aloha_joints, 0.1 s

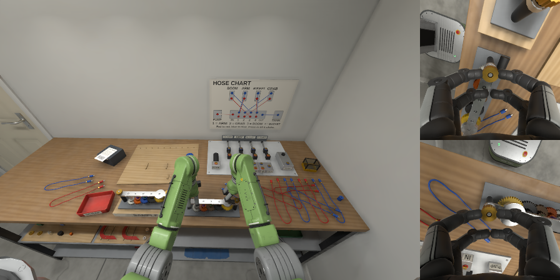R joints -12 -10 67 53 125 141 30, 504 -107 85, 0 0 -100, -30 95 0, 19, tips 18 -18 130, 18 17 131, -18 7 127, -18 -8 127. L joints -13 -7 53 69 116 153 -34, 489 104 84, 0 0 -100, 96 30 0, 19, tips 19 18 130, 18 -17 130, -18 -9 127, -18 8 127. Torso joints 772. Base. Camera 119 4 770, 77 3 -63, 3 -100 0
[-0.228, -0.129, 0.932, 1.202, 2.023, 2.663, -0.590, 0.15, 0.019, 0.018, 0.130, 0.018, -0.017, 0.130, -0.018, -0.009, 0.127, -0.018, 0.008, 0.127, -0.210, -0.173, 1.163, 0.921, 2.190, 2.456, 0.527, 0.15, 0.018, -0.018, 0.130, 0.018, 0.017, 0.131, -0.018, 0.007, 0.127, -0.018, -0.008, 0.127, 0.772, 0.000, 0.000, 0.000]

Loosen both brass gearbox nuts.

[-0.212, -0.051, 0.816, 1.263, 1.959, 2.735, -0.163, 0.04, 0.019, 0.015, 0.129, 0.018, -0.010, 0.128, -0.018, -0.012, 0.129, -0.018, 0.011, 0.129, -0.228, -0.216, 1.247, 0.854, 2.226, 2.408, 0.075, 0.04, 0.018, -0.014, 0.129, 0.018, 0.011, 0.129, -0.018, 0.010, 0.129, -0.018, -0.011, 0.129, 0.772, 0.000, 0.000, 0.000]
